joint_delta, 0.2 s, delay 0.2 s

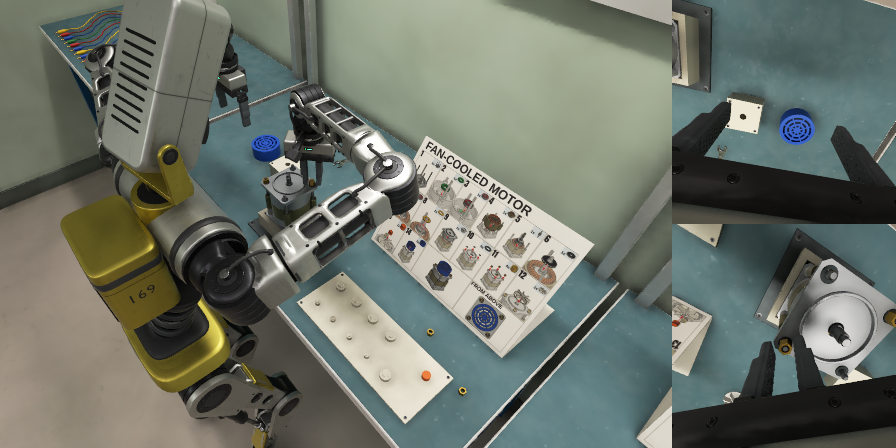R joints 106 10 -92 96 -74 90 -137, 377 29 180, 0 0 -100, -67 74 0, 21. L joints 126 75 -105 115 108 -104 41, 352 333 226, 0 -1 -100, 0 100 -1, 110. Torso joints 429. Base. Camera -79 -614 863, 43 53 -73, 77 -64 0

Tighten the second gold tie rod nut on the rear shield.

R501499500501499501497487 B500500500
